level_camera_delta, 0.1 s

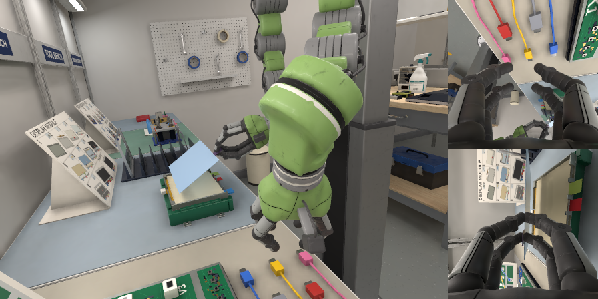R -36 222 721, -93 34 9, 36 92 17, 0, tips 18 -2 145, 18 7 146, -18 5 146, -18 -5 146. L 76 272 372, -1 90 44, -100 0 -1, 31, tips 18 23 146, 18 -23 146, -18 -23 146, -18 22 146. Base. Camera 371, -3 30 95, 99 10 0

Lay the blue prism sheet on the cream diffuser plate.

R501507493498499504500t500528479i500459468m500459467r500541466 L500500500500500500501t500500500i500500500m500500500r500500500 B500500500
